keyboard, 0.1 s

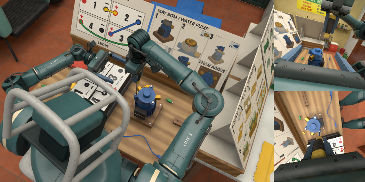R 29 849 590, 1 100 0, -52 0 -85, 29. L -54 919 666, 88 0 -47, -47 0 -88, 110. Base. Camera 1163, 3 85 52, 100 -3 0

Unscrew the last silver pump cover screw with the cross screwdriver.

R> s1 q6 x29
